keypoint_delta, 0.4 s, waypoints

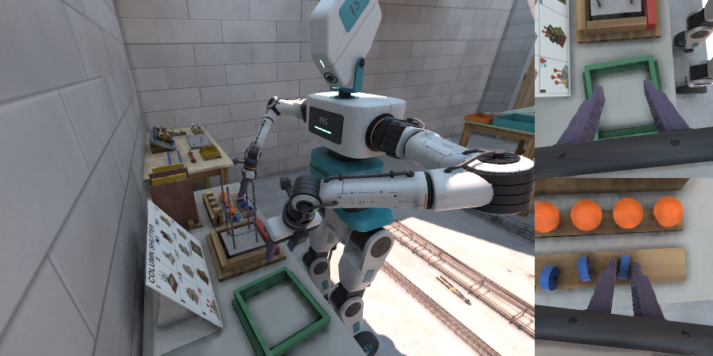R -169 671 1163, -33 94 -7, -21 0 98, 21. L 20 479 520, -20 91 37, 88 0 47, 60. Base. Camera 1439, -1 44 90, 100 3 0

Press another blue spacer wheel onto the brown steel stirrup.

R499494500496499521505499479 L500500500496500498504500502 B500500500
